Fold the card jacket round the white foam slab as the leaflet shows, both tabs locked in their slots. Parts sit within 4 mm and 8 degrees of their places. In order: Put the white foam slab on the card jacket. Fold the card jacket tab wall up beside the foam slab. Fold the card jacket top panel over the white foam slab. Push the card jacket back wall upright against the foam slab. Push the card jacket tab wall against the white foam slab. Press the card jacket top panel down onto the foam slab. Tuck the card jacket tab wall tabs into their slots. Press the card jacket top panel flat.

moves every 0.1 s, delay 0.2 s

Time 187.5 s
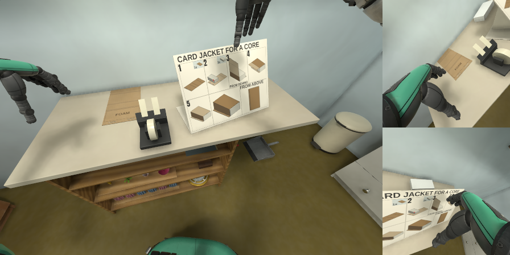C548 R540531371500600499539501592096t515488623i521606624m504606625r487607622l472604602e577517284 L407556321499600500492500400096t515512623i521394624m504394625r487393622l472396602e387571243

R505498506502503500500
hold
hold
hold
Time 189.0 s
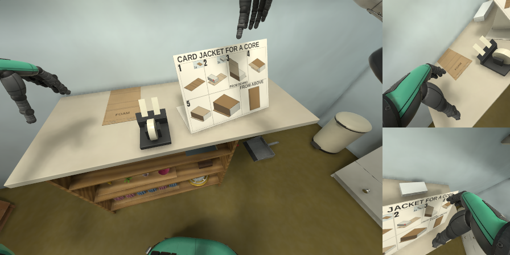C548 R543529376500600500545500590096t515488623i521606624m504606625r487607622l472604602e573515285 L407556321500600501492500400096t515512623i521394624m504394625r487393622l472396602e387572243

B521499498
B526499498
B530498498
B533498498
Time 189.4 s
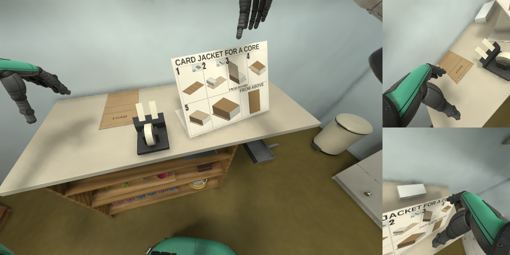C548 R543529376500600500545500590096t515488623i521606624m504606625r487607622l472604602e573515284 L407556321500600500492500400096t515512623i521394624m504394625r487393622l472396602e387572243

B535498497
B536498497
B536497497
B535497497
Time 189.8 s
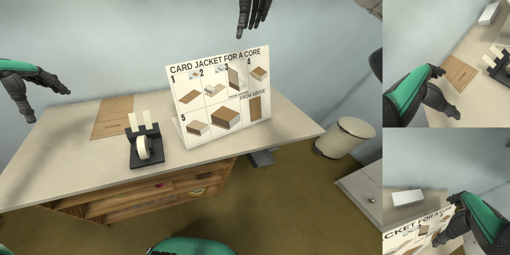C548 R543529376500600500545500590096t515488623i521606624m504606625r487607622l472604602e573515284 L407556321500600500492500400096t515512623i521394624m504394625r487393622l472396602e387571243

B532498498
B529499498
B525499498
B519499499
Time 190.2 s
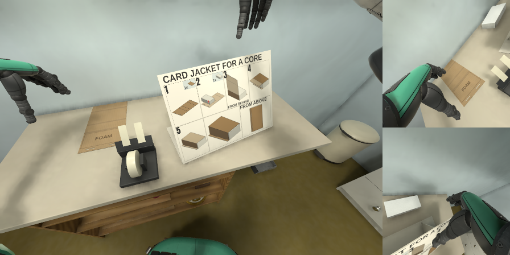C548 R543529376500600500545500590096t515488623i521606624m504606625r487607622l472604602e573515285 L407556321499600500492500400096t515512623i521394624m504394625r487393622l472396602e387571243

B512499499
R501504505 B508499499
R501503505
hold
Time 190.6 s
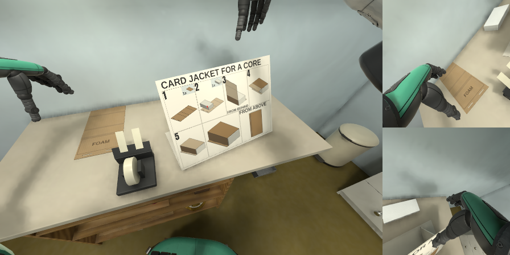C548 R543530379500600500544500590096t515488623i521606624m504606625r487607622l472604602e570516289 L408556325500600500492500400096t515512623i521394624m504394625r487393622l472396602e387571248

hold
R500498497 L500499498
L501501502
L504503506500499498500
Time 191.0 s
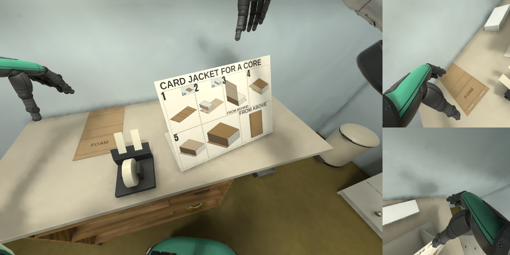C547 R543530380500600500544500590096t515488623i521606624m504606625r487607622l472604602e570516289 L408556325500600501492501400096t515512623i521394624m504394625r487393622l472396602e387571248

L507504510500498496500
L511506515500497493500
L516509520500496491500
L522512525500495490500
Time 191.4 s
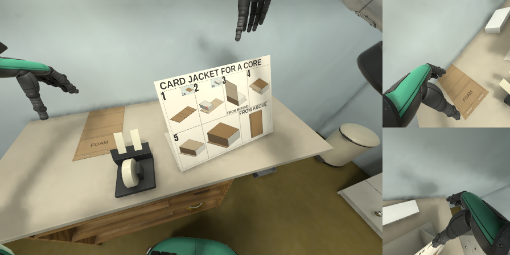C548 R543530380500600500545500590096t515488623i521606624m504606625r487607622l472604602e570516289 L411558329505600500495500400096t515512623i521394624m504394625r487393622l472396602e388571250

L527513530500495488500
L532515534500494487500e511504517
L538517537500493486500e512503518
L543518538500493486500e514502520
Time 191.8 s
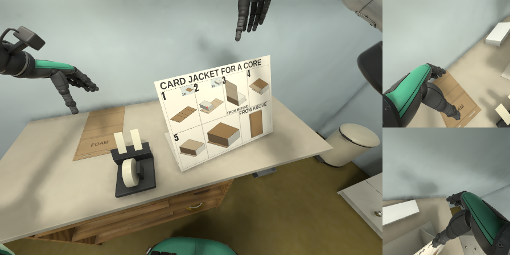C548 R543530380500600500545500590096t515488623i521606624m504606625r487607622l472604602e570516289 L422564341522597500502500400096t515512623i521394624m504394625r487393622l472396602e392572256

L549519538499492486500e515501522
R500500500 L553520538499492486500e516499524
L556520537499492487500e518498524
L558520535499492488500e519495524
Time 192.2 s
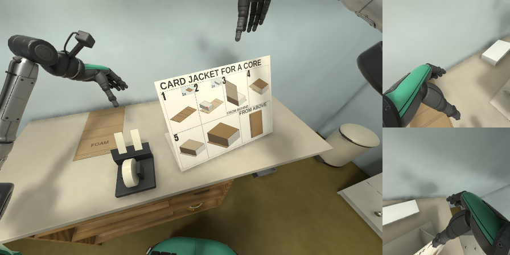C548 R543530380500600500545500590096t515488623i521606624m504606625r487607622l472604602e570516289 L443572358542591501513495401096t515512623i521394624m504394625r487393622l472396602e398572266

L558520531499492490500e519493524
L557520528500492491500e518491523
L554520526501493493500e518489522
L549519523502493494500e518487521
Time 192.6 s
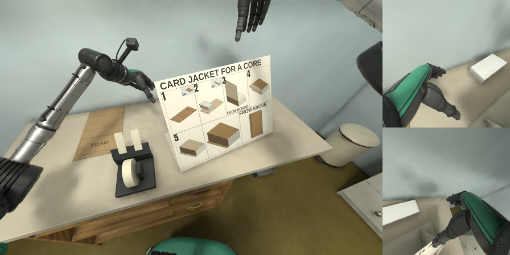C548 R543530380500600500545500590096t515488623i521606624m504606625r487607622l472604602e570516289 L468580372555584504522490403096t515512623i521394624m504394625r487393622l472396602e407569277

L544518520503494495500e517486519
L539516518503494496500e516486518
L532514516504495498500e515485516
L526512515504495499500e514485514
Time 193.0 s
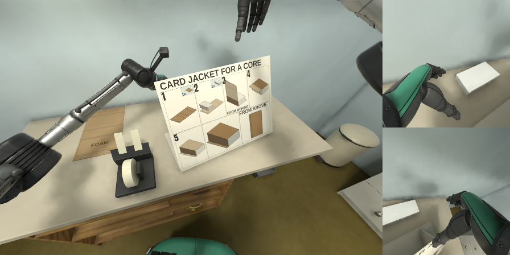C548 R543530380500600500545500590096t515488623i521606624m504606625r487607622l472604602e570516289 L488588382560579510530490405096t515512623i521394624m504394625r487393622l472396602e414563286

L520508514504496499500e512485512
L515508512504497499500e510487510
L511505510504498499500e508488507
L507503509504498500500e507490505
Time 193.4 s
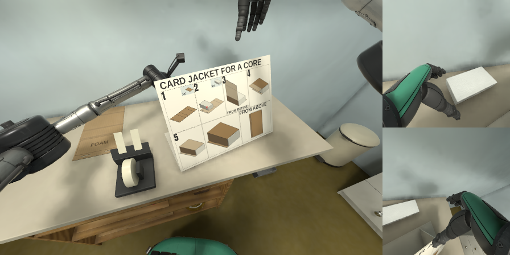C548 R543530380500600500545500590096t515488623i521606624m504606625r487607622l472604602e570516289 L497592388560578518535494406096t515512623i521394624m504394625r487393622l472396602e420557292

L505502506503498500500e506492504
L503502504502499500500e503495503
hold
L500500501
